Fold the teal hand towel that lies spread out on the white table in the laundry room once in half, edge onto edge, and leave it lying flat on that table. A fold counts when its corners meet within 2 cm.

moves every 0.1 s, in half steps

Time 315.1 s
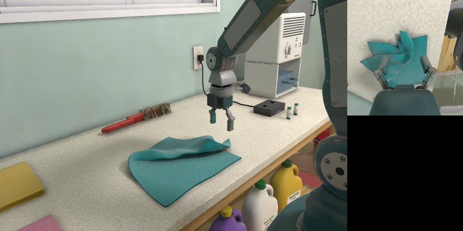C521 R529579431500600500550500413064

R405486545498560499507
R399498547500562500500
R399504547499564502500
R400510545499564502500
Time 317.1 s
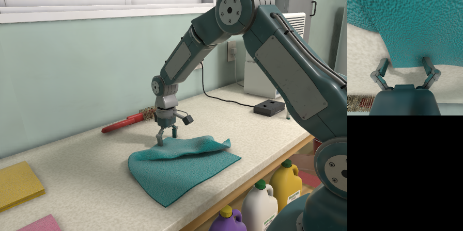C521 R489602451498600497441497420069

R496498492500500500479
R495498489
R495504489501500498490
R495504489501500498490
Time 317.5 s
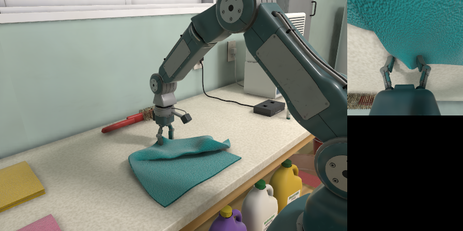C521 R487600449498600497441496420044

R495502489501500498490
R497504490501500498490
R497504490501500498490
R495504489501500498490
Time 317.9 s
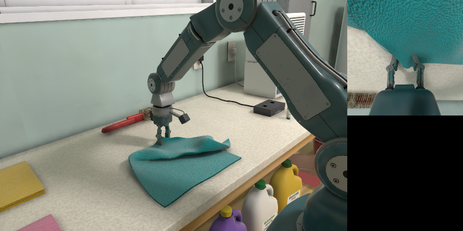C521 R486599447498600497440496420026

R495504489501500498490
R495504486501500498490
R492506484501500498490
R495506489501500498492
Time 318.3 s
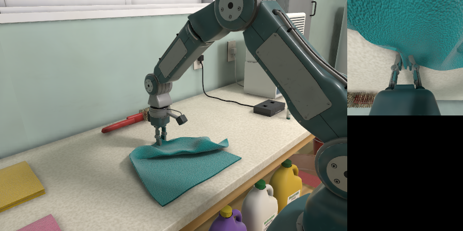C521 R484599445498600497440496420011

R501506496501500498493
R504506498501500498495
hold
R504506498498500499500
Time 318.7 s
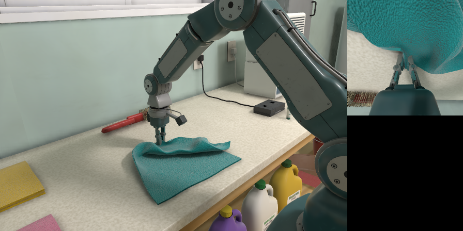C521 R484599445497600498440497420005

hold
R504506498500500497490
hold
hold
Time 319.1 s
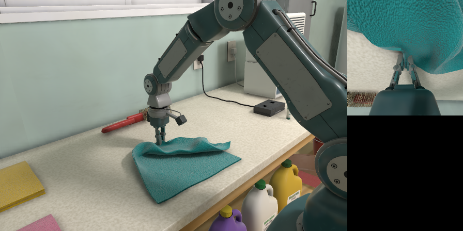C521 R484599445498600498440497420004

hold
hold
R505490496498490499500
R506472492501478498500
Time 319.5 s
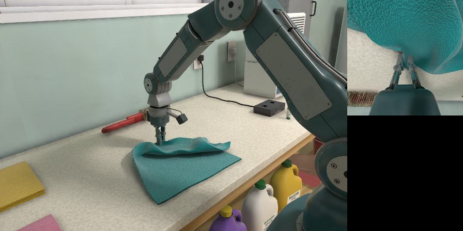C521 R484598444498600497445497417004

R505448479501464498500
R504432464501454498500
R503432452500450500500
R501438444500450500500
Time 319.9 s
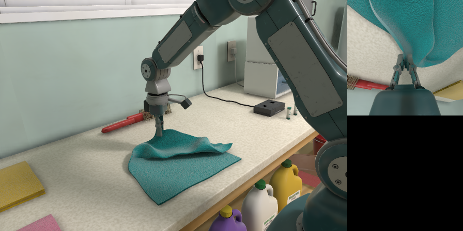C521 R484584436499600498476498403004

R499444437500450500500
R500448433501450498500
R499456430501448498500
R499464427500448500500
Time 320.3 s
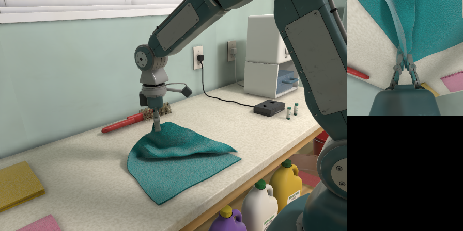C521 R484574420501600499515499401004

R500484423500450500500
R498504422500450500500
R498522424500450500500
R499532430499452502500
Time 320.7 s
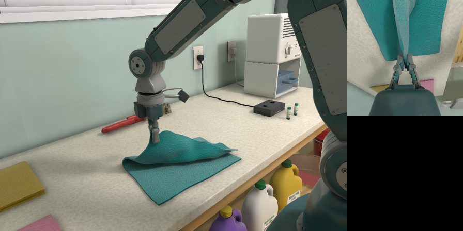C521 R483577403501600500551500414004

R500532443499458502500
R501524458500468500500
R502512477500482500500
hold
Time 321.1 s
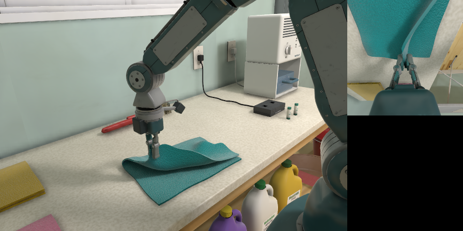C521 R483582396501600500567500426004

hold
hold
hold
hold
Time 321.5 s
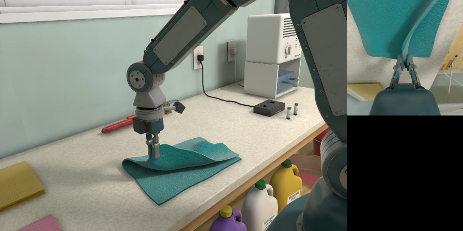C521 R483582396501600500567500426004

hold
hold
R498528469499502502500
R497556440499504502500
R497562440500506500500
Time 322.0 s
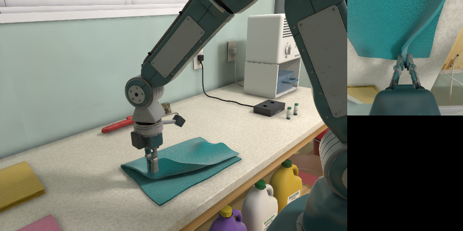C521 R482590388500600500565500424004

R498552459500506500500
R501528478
R503506492
hold
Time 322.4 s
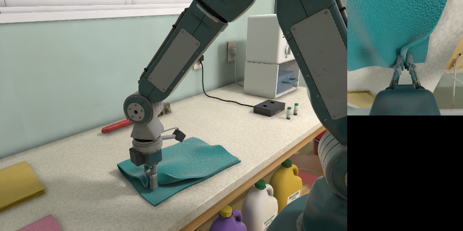C521 R482596384501600500563499423004

hold
hold
hold
R506494495500500500517
R511490488502500501538
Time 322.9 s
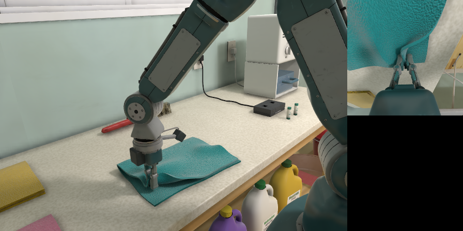C521 R482596383501600500563499423005

R515482483
R515470483499500502539
R514450488
R510434493500504500510
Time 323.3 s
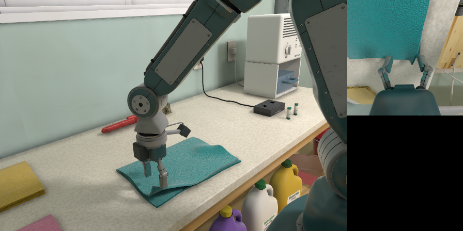C521 R485589380500600500563500423053

R507436498500522500500
R506448502500542500505
R512452507500556500500
R517450510500562500506
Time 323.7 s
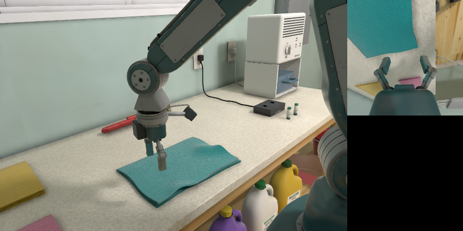C521 R487577380500600500539500408062

R524450515500564500500
R530456517500566500503
R535462520500566500500
R539466521500564500500
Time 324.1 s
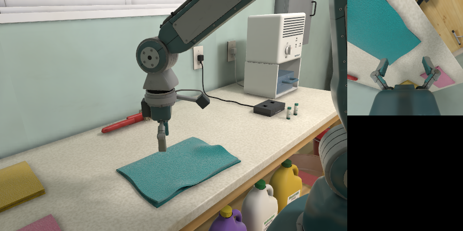C521 R492568384500600500490500401070

R542468524500564500500
R543472526500564500500
R544478528500564500500
R543480526500562500500
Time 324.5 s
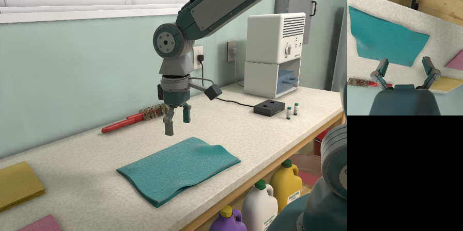C521 R501562389500600500444500417070

R536484522500550500500
R527488515500536500500
R514492508500518500500
R506496502
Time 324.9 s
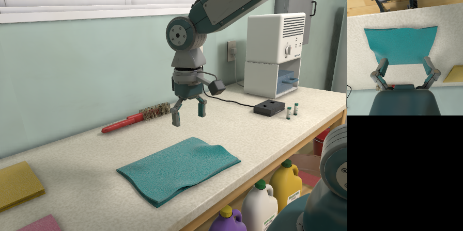C521 R507560393500600500423500437070

R503498500500500500500
hold
hold
hold
